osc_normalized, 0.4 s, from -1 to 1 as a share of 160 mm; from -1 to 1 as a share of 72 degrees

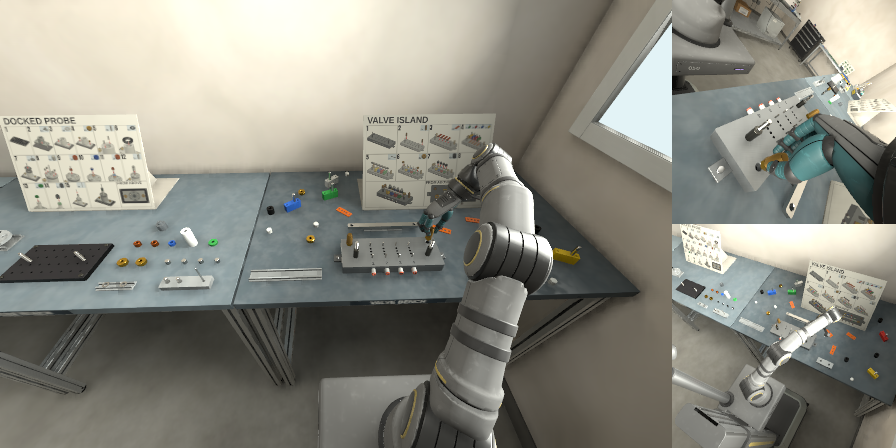R 481 -118 75, 0 -1 -100, -23 97 -1, 10, tips 14 27 105, 18 49 105, 4 49 106. Base. Camera 22 156 552, 72 -2 -70, -3 -100 0

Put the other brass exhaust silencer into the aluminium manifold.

[-0.016, -0.011, -0.028, 0.000, 0.000, 0.000, 1.00, 0.000, 0.000, 0.000, 0.000, 0.000, 0.000, 0.000, 0.000, 0.000, 0.000, 0.000, 0.000]
